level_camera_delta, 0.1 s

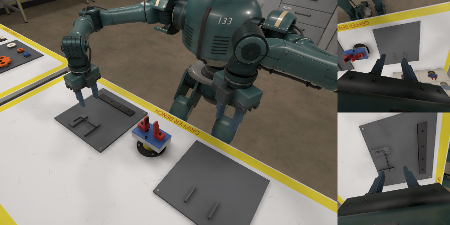R -280 537 638, 0 100 0, 60 0 80, 50. L 161 407 411, 0 100 -1, 51 0 -86, 44. Base. Camera 1459, 2 68 73, 100 -3 0

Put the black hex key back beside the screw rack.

R503475510500500500500 L500500500
